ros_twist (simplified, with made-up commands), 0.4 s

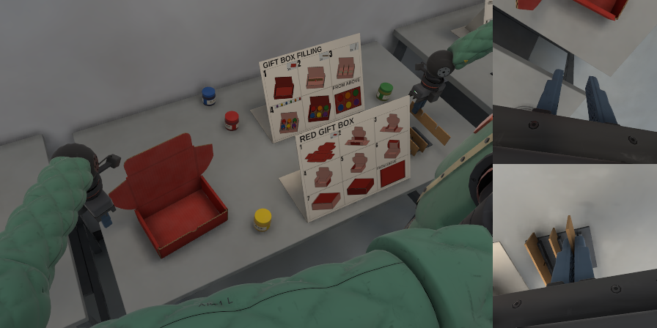R 305 -650 96, 0 -1 -100, -45 -89 1, 2. L 756 388 253, 0 0 -100, -99 13 0, 30. Base. Camera 227 562 1076, 34 -50 -80, -80 -60 4

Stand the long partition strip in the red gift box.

right_twist: {linear: {x: 0.003, y: 0.002, z: 0.018}, angular: {x: 0.00, y: 0.00, z: 0.00}}
right_gripper: {position: 0.000}
left_twist: {linear: {x: 0.001, y: 0.000, z: -0.001}, angular: {x: 0.00, y: 0.00, z: 0.00}}
left_gripper: {position: 0.030}
cmd_vel: {linear: {x: 0.000, y: 0.000}, angular: {z: 0.000}}
